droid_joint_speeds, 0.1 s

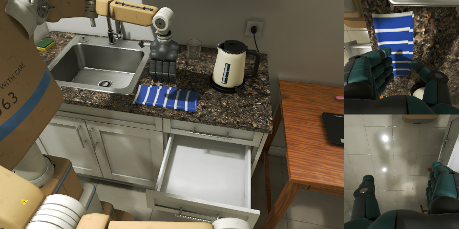R joints 51 13 51 15 -100 -84, 662 -241 1032, 0 0 -100, 0 100 0, 156, tips 0 -96 181, 43 93 184, 14 93 184, -14 93 184, -43 93 184. L joints -6 68 100 66 -87 -81, 364 565 1037, 2 2 -100, -2 100 2, 52, tips 0 41 180, 43 -38 183, 14 -38 183, -14 -38 183, -43 -38 183. Torso joints 719. Camera 595 -426 1784, -14 69 -71, 98 20 0

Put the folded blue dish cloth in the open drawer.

[0.00, 0.00, 0.00, 0.00, 0.00, 0.00, 0.00, 0.000, 0.000, 0.000, 0.000, 0.000, 0.000, 0.000, 0.000, 0.000, 0.000, 0.000, 0.000, 0.000, 0.000, 0.000, -0.29, 0.25, 0.16, 0.25, 0.27, 0.73, 0.66, 0.000, 0.000, 0.000, 0.000, 0.000, 0.000, 0.000, 0.000, 0.000, 0.000, 0.000, 0.000, 0.000, 0.000, 0.000, 0.000]
